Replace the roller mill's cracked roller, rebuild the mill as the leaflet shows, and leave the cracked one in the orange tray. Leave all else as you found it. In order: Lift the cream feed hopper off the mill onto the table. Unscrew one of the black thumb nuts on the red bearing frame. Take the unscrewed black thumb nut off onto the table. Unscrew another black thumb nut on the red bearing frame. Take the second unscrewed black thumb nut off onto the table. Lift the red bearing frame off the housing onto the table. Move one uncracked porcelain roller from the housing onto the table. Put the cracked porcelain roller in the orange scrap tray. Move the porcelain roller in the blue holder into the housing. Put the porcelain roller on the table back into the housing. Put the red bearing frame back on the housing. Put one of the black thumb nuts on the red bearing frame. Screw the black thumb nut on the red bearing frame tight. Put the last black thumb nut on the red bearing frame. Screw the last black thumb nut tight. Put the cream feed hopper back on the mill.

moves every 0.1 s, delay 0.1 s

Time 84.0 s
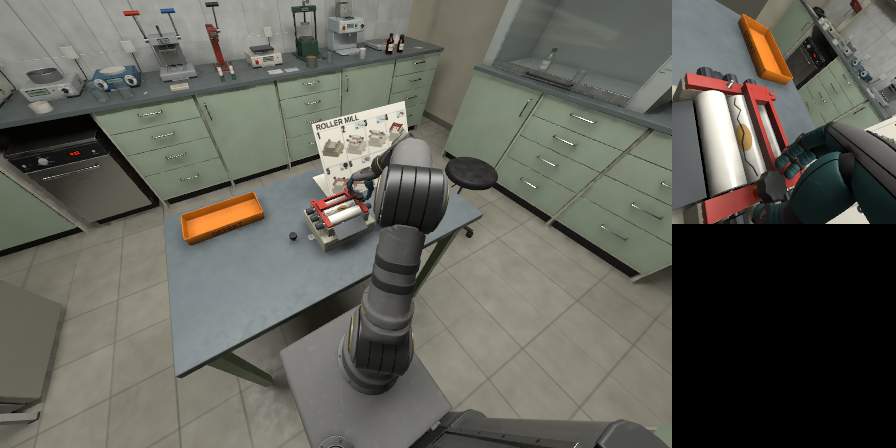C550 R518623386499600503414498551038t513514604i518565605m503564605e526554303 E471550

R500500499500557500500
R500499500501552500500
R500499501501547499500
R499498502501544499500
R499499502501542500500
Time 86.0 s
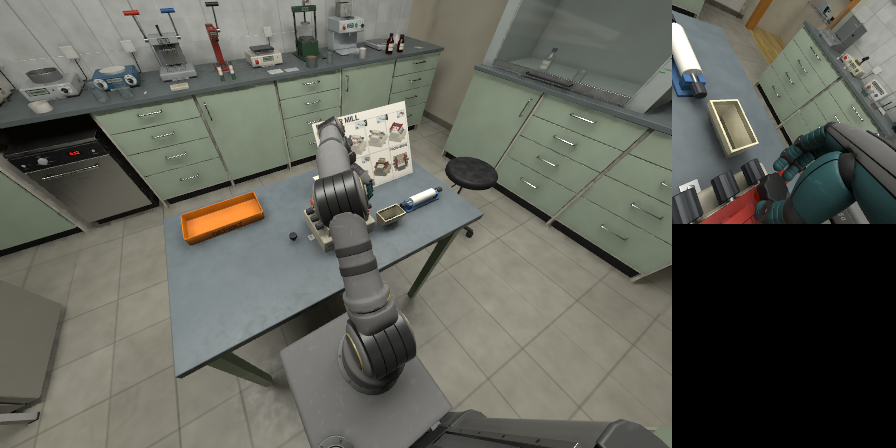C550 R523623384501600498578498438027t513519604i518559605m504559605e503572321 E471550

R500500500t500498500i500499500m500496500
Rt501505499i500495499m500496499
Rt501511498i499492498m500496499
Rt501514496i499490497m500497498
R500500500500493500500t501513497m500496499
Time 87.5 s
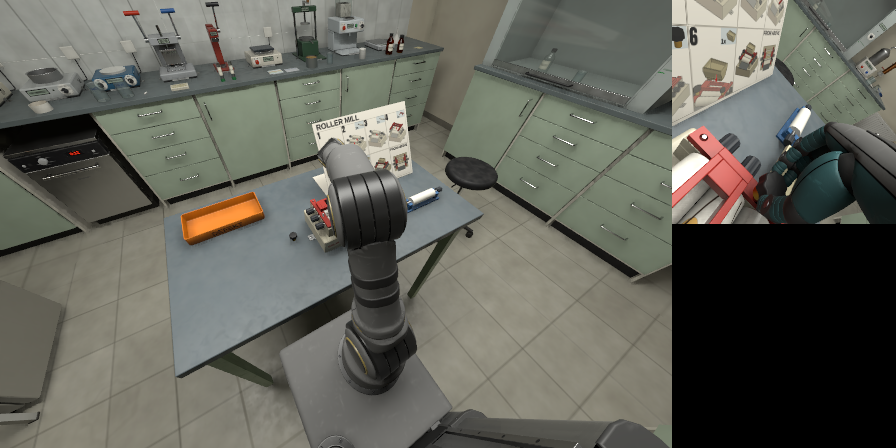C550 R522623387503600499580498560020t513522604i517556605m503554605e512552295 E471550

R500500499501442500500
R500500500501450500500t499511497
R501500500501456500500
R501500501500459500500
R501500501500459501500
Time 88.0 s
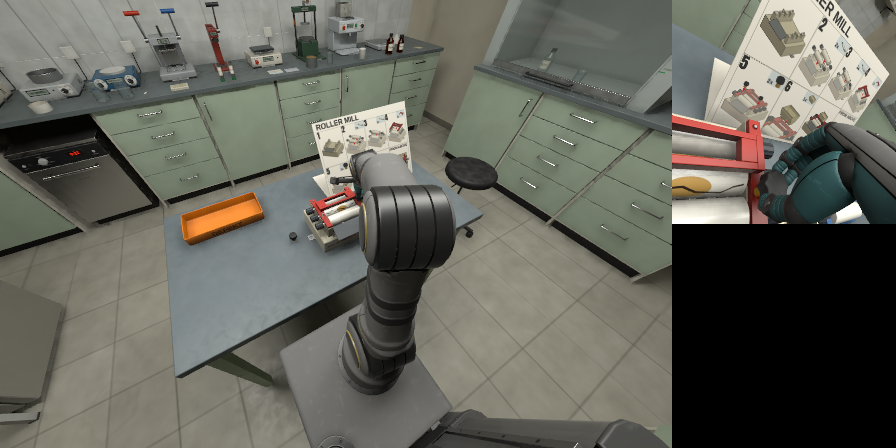C550 R520623387503600502511498599020t513524604i517557605m503556605e519549286 E471550

R501500501500456501500
R500500501500450502500
R500500501500444502500
R500500501500441502500
R500500501500438502500
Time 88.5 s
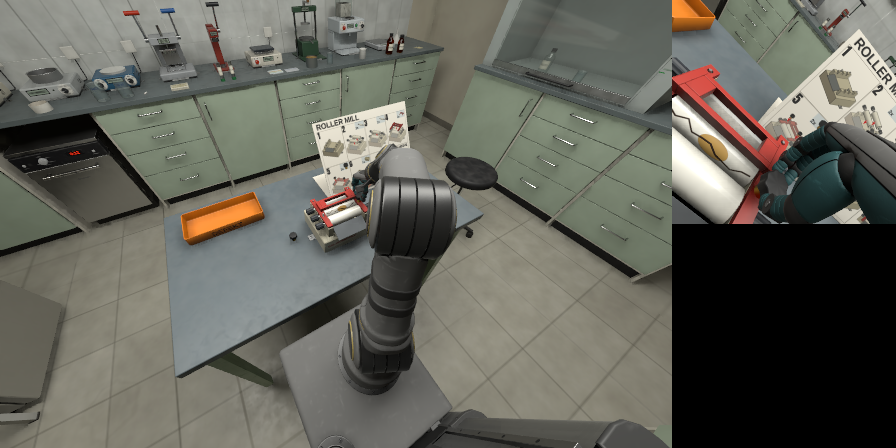C550 R519623386502600502448499586020t513524604i517557605m503556605e522550292 E471550

R500500501500435502500
R500500502500433502500
R500500501499431502500
R500500501499430501500
R500500501499429501500
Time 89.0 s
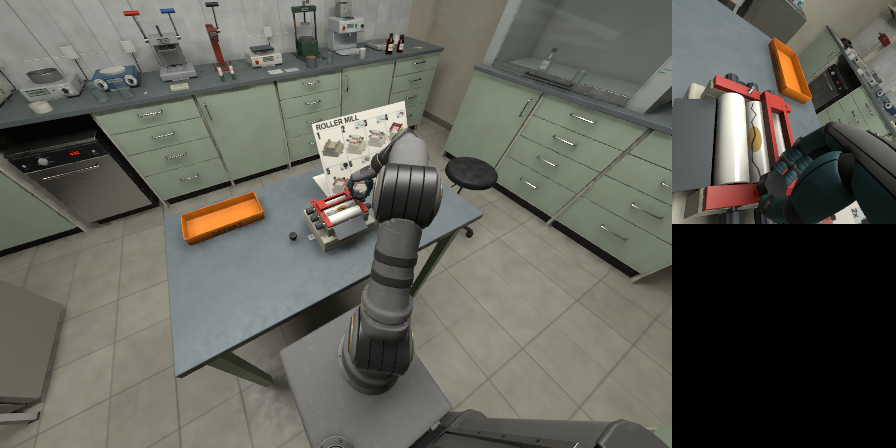C550 R518623384499600503401499511020t513523604i517556605m503555605e527559311 E471550

R500500501499438501500t499506499i500496499m500498499
R500500501498454501500t499500500i500499500m500501500
R500500501499484501500t500499500i500501500
R500500501499519501500t500498500i500501500m500502500
R500500500500548500500t500498500i500502500m500502500
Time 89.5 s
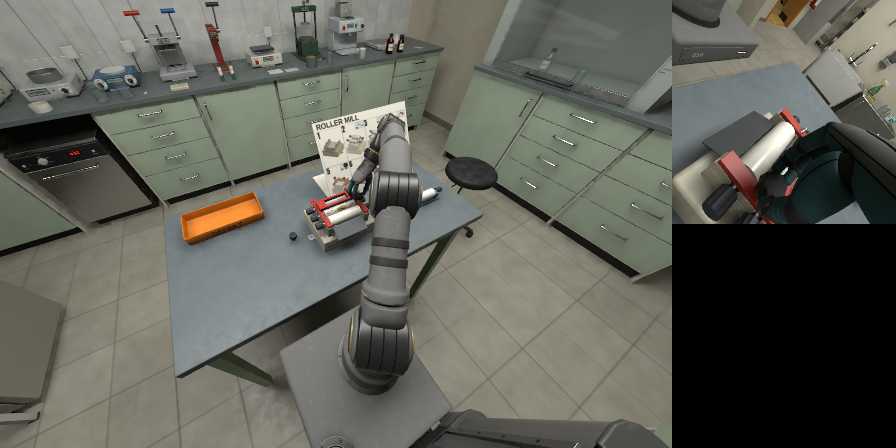C550 R519623383497600501420498439022t513521604i518557605m503556605e528574326 E471550

R500499500499563500500t500497500i500502500m500503500
R500499500500569501500t500494500i500507500m500508500
R501499500500570501500i500505500
R501499499500569501500
R501499499500567500500i500501500
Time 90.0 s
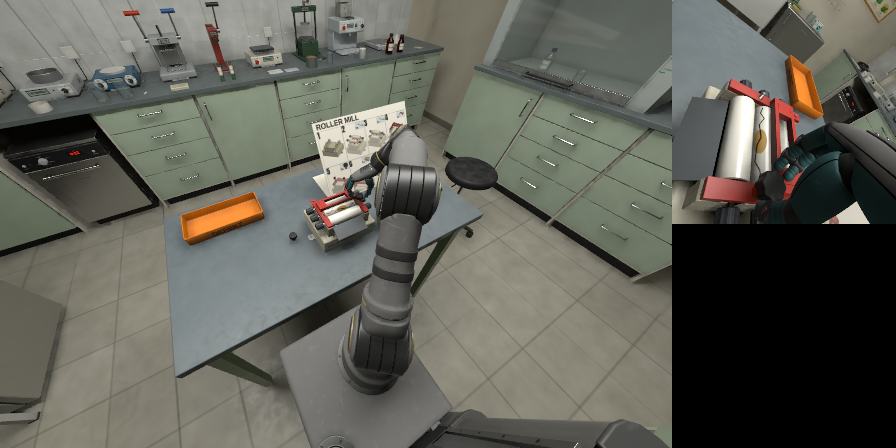C550 R518623385498600503401498515034t513516604i518563605m503563605e528559311 E471550

R501499499500564500500t500499500
R501499500500561500500
R501499500501558500500
R500499500501553500500
R499499500501548500500
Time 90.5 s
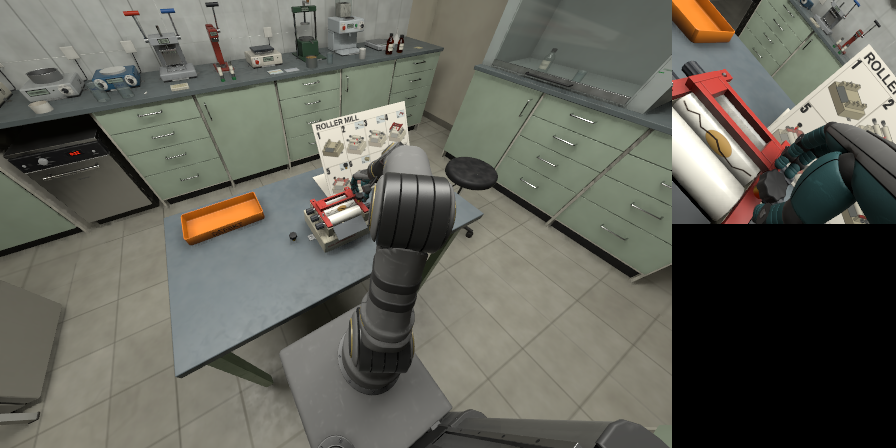C550 R519623386501600502451499587037t513514604i518564605m503565605e522550292 E471550

R499499501501545500500
R498499502501543500500
R499499502501544500500
R499499502501548499500
R500499503501552499500
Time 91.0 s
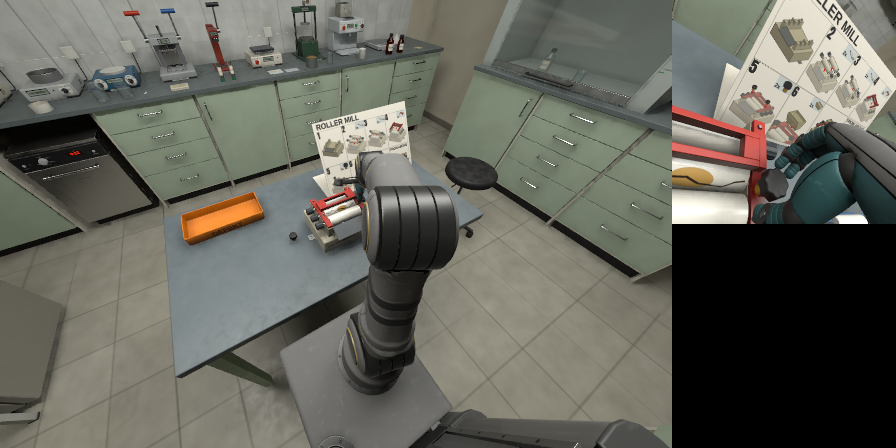C550 R520623387501600501514499599037t513514604i518564605m503565605e520549286 E471550

R500499503501559498500
R501499503501565498500
R501499502500569498500
R501499501500571499500
R500499500500571499500
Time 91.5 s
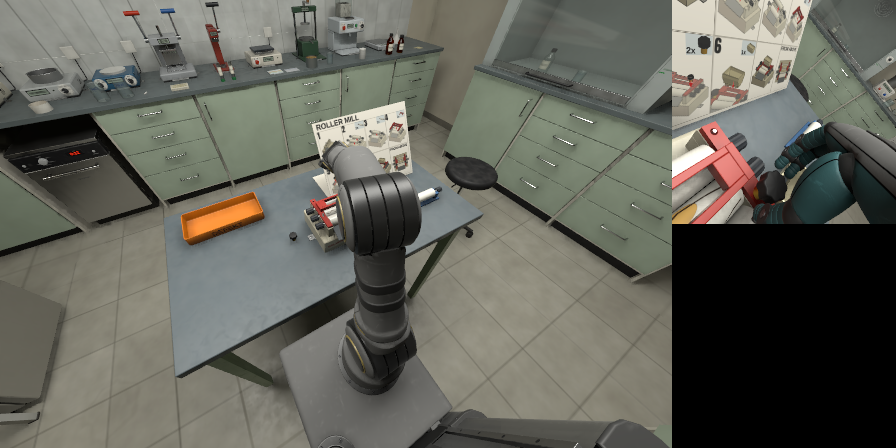C550 R522623387502600500582498557037t513514604i518564605m503565605e512552296 E471550

R500500500499572499500
R499501500499572500500
R499501500499570500500t500502500i500499500m500498500
R498501499499557500500t500507500i500493500m500493500
R499501499499541500500t500509500i500491500m500491500
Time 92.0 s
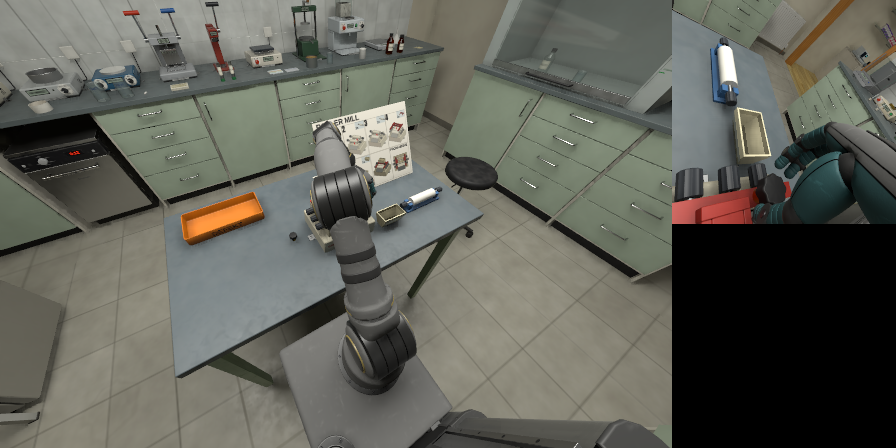C550 R523622384502600498592498461037t513515604i518564605m503565605e503566316 E471550

R499501499499523501500t500504500i500497500m500499500
Rt500499500i500499500m500499500
Rt500499500m500495500
Rt500505499i500496499m501497499
Rt501510498i500493499m501497499
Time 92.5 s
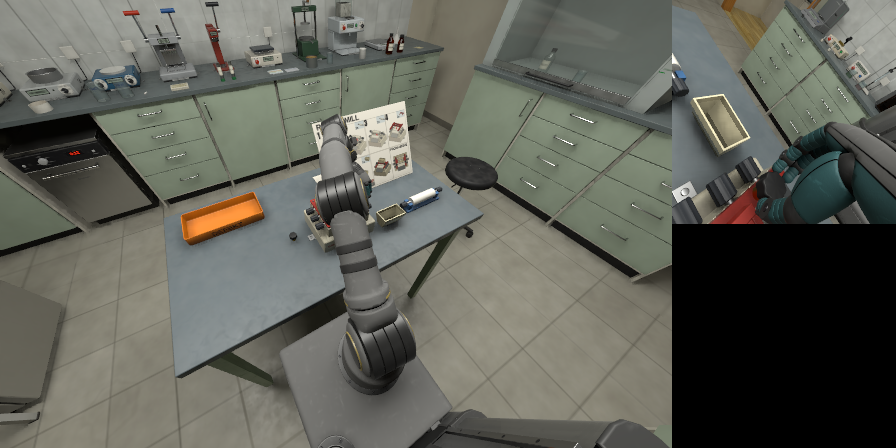C550 R522623383500600497571498430026t513519604i518558605m503558605e504574323 E471550

Rt501514497i500490498m500497499
R500500500500492500500
R501500500500471500500m500496499
R501500500500451500500t501513497i499491498
R501500500500437500500
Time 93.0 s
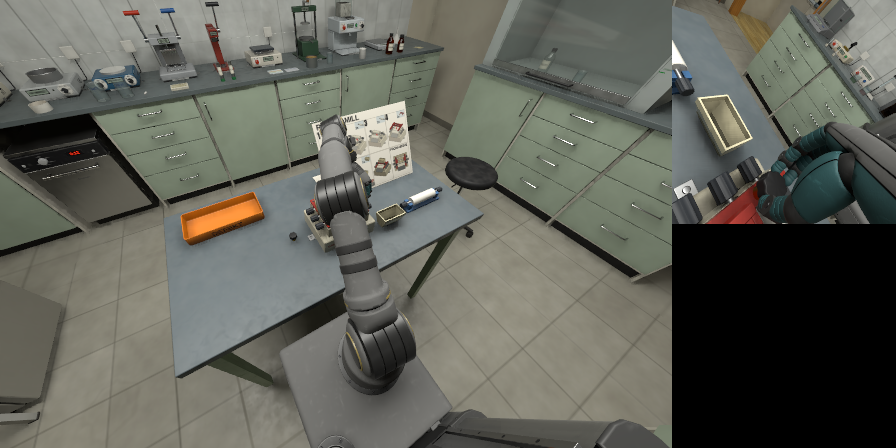C550 R523623383500600497578498437020t513522604i518556605m503555605e504572322 E471550

R500500500500431500500
R500500500500429499500
R500500500500429499500
R500501500500429500500
R500501500500430500500
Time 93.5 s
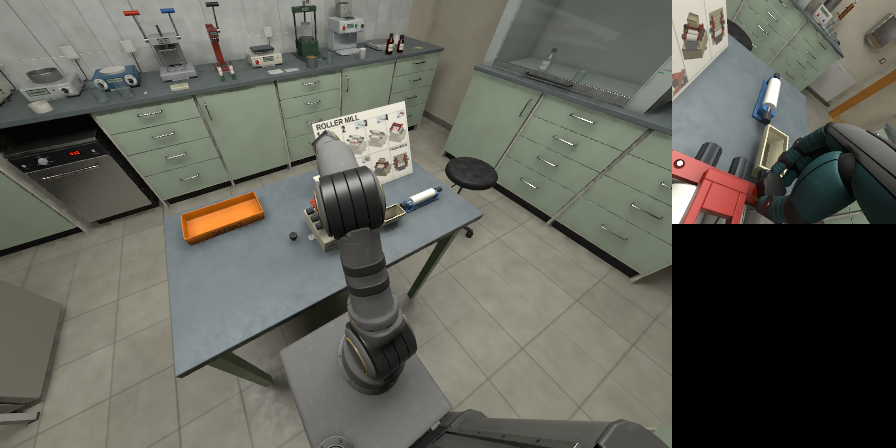C550 R523623386503600499597498526020t513522605i518555605m503554605e507556302 E471550

R500501500500431500500
R499501500500435500500
R500501500500443500500
R500501500501451500500
R501501500501456501500
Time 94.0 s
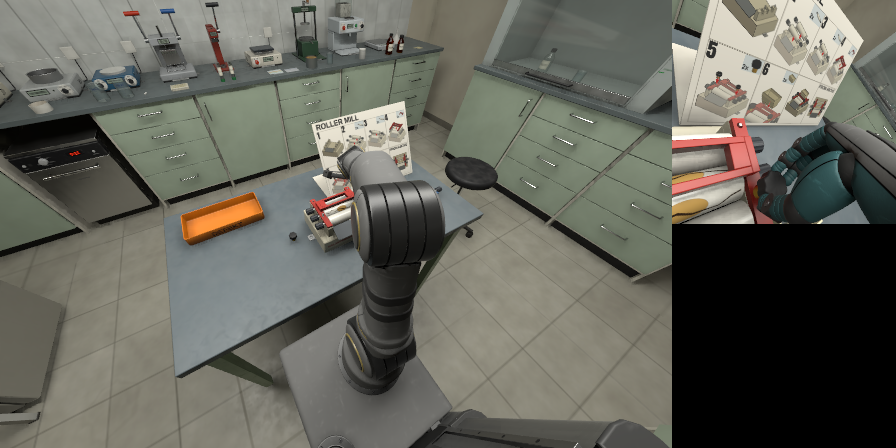C550 R520623387503600500535499594020t513523604i518556606m503555605e518549288 E471550

R501501501500458501500
R501501501500459501500
R500501501500455501500t500511497i499489497
R500501501500450501500
R500501501500444502500
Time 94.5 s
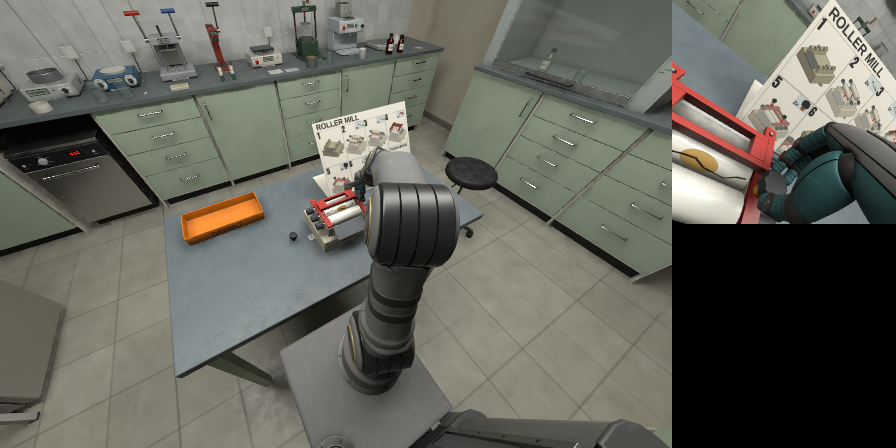C550 R520623387503600502475499597020t513524604i518557606m503556605e521549288 E471550

R500501502500440502500
R500501502500437502500
R500501501500435502500
R499501501500433502500
R500501501499431502500
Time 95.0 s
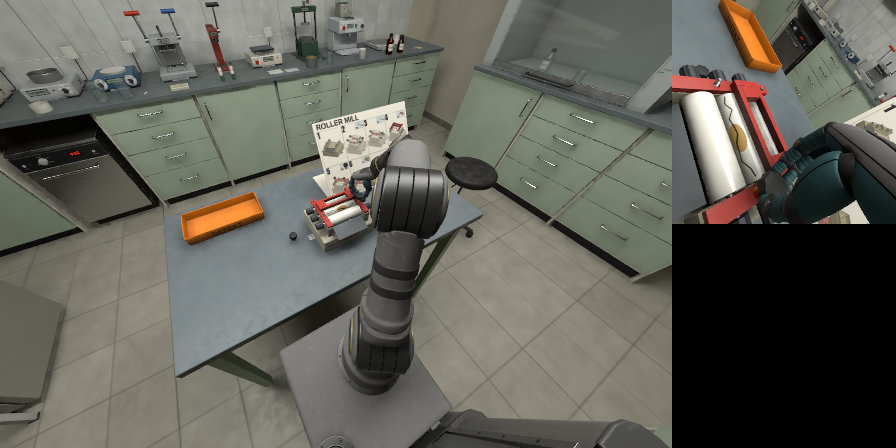C550 R518623385501600503411499546020t513523604i517556606m503555605e525555303 E471550

R500501501499430501500
R500501500499429501500i500491497m500498499
R500501500499439501500t500506499i500496499m500499500
R500501500498456501500t499500500i499500500m500501500
R500501500498488501500t500499500i500501500
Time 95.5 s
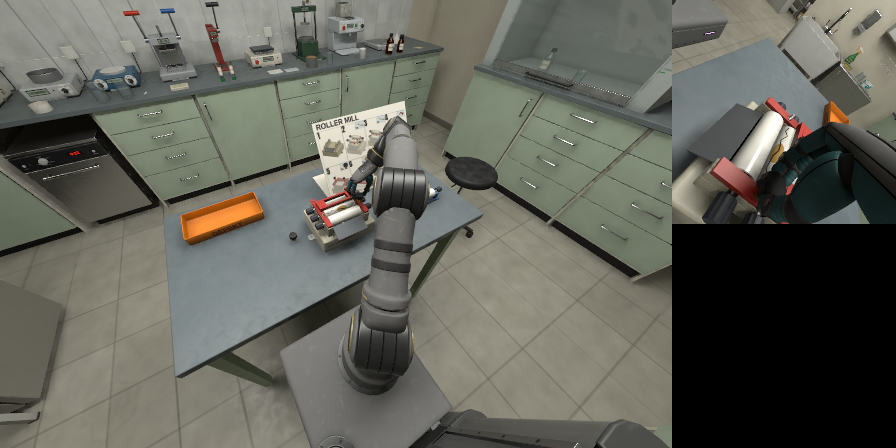C550 R519623383497600502412499453020t513522604i518556605m503555605e529570322 E471550

R500501500499523500500t500498500i500502500m500502500
R500500500500550500500t500498500i500502500m500503500
R500499500500564500500t500497500i500503500m500504500
R500498500500569501500t500493500i500507500m500507500
R501499500500571501500t500494500i500506500
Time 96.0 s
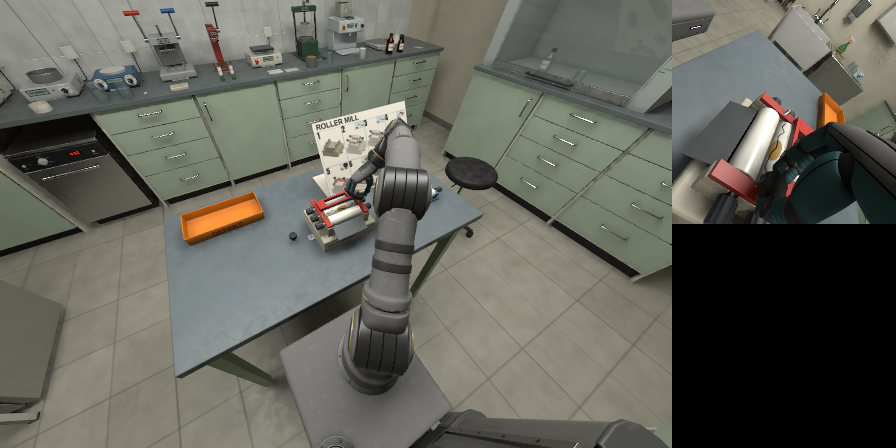C550 R518623384498600502403498477027t513519605i517559606m503558605e529565318 E471550

R501499500500569501500t500496500
R501499500500567501500i500501500
R501499499500563500500
R500500499500561500500m500501501
R501500499500557500500
